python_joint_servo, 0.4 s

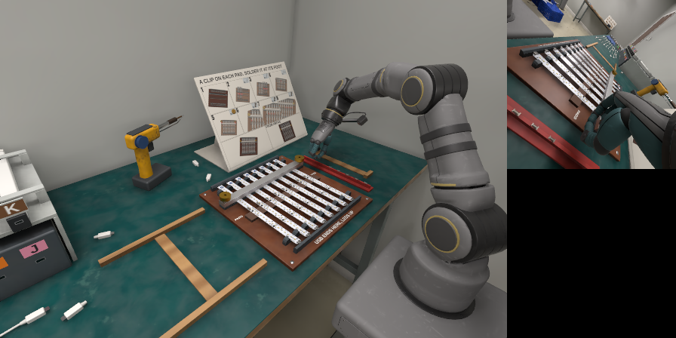R joints 27 31 -5 81 35 87 -125, 458 -129 39, 0 0 -100, 9 100 0, 0, tips 15 33 90, 16 44 91, 6 37 54. Torso joints 378. Base. Camera 58 531 450, 62 -59 -52, -68 -73 2
arm.servo_j([0.468, 0.547, -0.089, 1.419, 0.616, 1.515, -2.174])
arm.gripper.move(0.000)
arm.move_thumb(0.015, 0.033, 0.090)
arm.move_index(0.016, 0.044, 0.091)
arm.move_middle(0.006, 0.037, 0.054)
torso.move(0.378)
base.move(0.000, 0.000, 0.000)

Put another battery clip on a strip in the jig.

arm.servo_j([0.286, 0.343, 0.006, 1.714, 0.659, 1.293, -2.014])
arm.move_thumb(0.015, 0.035, 0.089)
arm.move_index(0.016, 0.042, 0.090)
